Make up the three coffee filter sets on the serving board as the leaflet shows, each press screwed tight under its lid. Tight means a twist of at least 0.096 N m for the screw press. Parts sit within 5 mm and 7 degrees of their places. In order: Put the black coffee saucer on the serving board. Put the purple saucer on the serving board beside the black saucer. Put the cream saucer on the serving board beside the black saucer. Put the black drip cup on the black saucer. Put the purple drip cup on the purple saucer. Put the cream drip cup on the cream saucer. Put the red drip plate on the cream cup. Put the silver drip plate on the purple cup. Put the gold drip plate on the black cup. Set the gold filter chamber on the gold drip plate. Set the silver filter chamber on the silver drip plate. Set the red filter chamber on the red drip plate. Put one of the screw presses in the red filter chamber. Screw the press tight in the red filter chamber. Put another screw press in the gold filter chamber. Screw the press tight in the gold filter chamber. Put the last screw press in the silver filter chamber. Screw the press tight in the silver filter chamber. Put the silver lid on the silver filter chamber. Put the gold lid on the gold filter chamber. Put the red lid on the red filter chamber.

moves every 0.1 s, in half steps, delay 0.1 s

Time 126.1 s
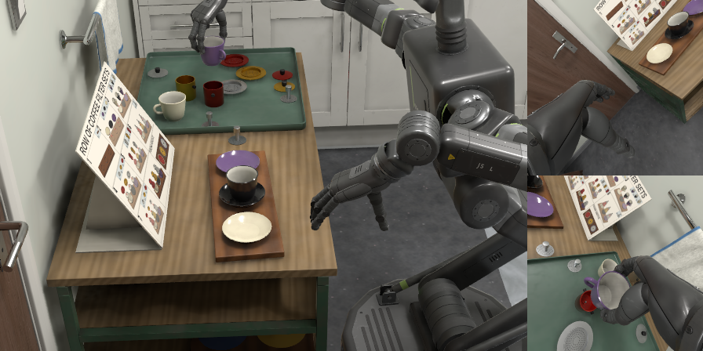C535 R459732751500600500429500429065t515508624i524587625m506587625r490543556l478542551e549700765 L536719529500600500597500476096t515512623i521394624m504394625r487393622l472396602e633689510

hold
hold
B500499505
B500495518
B500489537
B500484553
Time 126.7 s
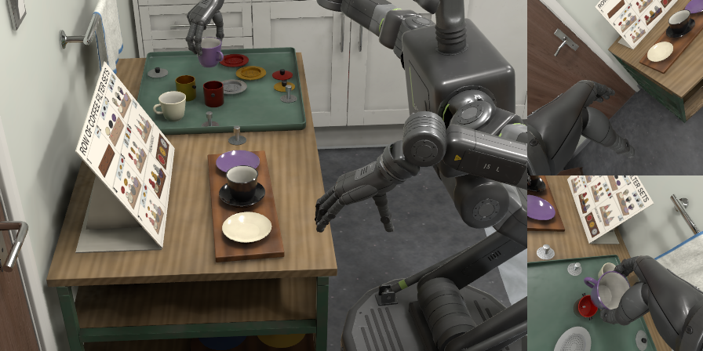C535 R454731745500600500433500426065t515508624i524587625m506587625r490543556l478542551e542700763 L541719527500600500598500481096t515512623i521394624m504394625r487393622l472396602e640690513

B500482561
B500482561
B500484554
B500488540
B500494520
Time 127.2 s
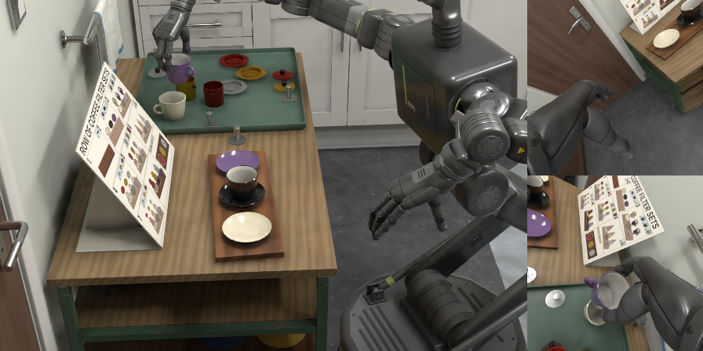C535 R435732721501600500448500414065t515508624i524587625m506587625r490543556l478542551e519700756 L564719524500600500600500501096t515512623i521394624m504394625r487393622l472396602e663689529

hold
hold
hold
hold
hold
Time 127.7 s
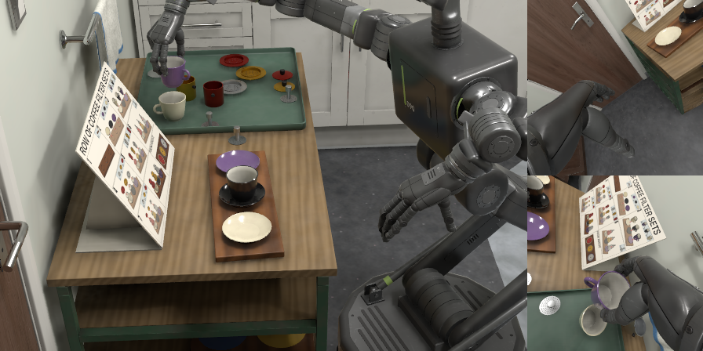C535 R434732719500600500449500414065t515508624i524587625m506587625r490543556l478542551e518700755 L565719523500600500600500502096t515512623i521394624m504394625r487393622l472396602e664689530

R507498492500490500500
R516498480500480500500
R524502469500470500500
R528504463500464500500
R531504461500460500500
